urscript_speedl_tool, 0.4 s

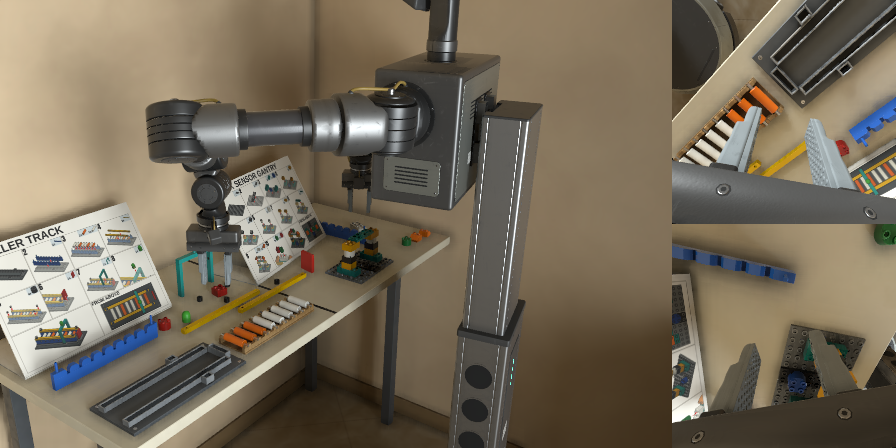R 86 715 1997, 0 100 0, 99 0 -15, 46. L -254 646 1333, 0 100 0, -100 0 3, 41. Base. Camera 855, 1 36 93, 100 -2 0

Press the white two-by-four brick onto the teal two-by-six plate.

speedl(in_tool([0.220, -0.011, 0.081, 0.01, 0.01, -0.86]), a=5) # right
rq_move(149) # right
speedl(in_tool([0.000, 0.000, 0.000, 0.00, 0.00, 0.00]), a=5) # left
rq_move(160) # left
set_base([0.000, 0.000, 0.000])
